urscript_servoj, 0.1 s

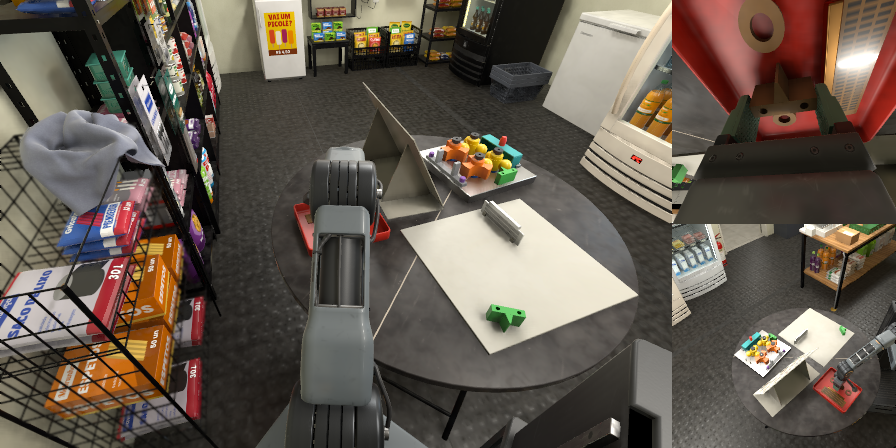R joints 57 50 72 0 58 70, 368 -477 42, 0 0 -100, 80 -60 0, 69. Torso joints 380. Base. Head -54 43. Camera -12 99 673, 43 -60 -68, -81 -58 0
servoj([0.9964, 0.8732, 1.2550, -0.0041, 1.0141, 1.2143])
rq_move(67)
set_torso([0.380])
set_base([0.000, 0.000, 0.0000])
set_head([-0.9510, 0.7496])

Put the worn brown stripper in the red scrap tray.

servoj([0.9981, 0.8737, 1.2543, 0.0000, 1.0150, 1.2079])
rq_move(37)
set_base([0.000, 0.000, -0.0004])
set_head([-0.9490, 0.7501])
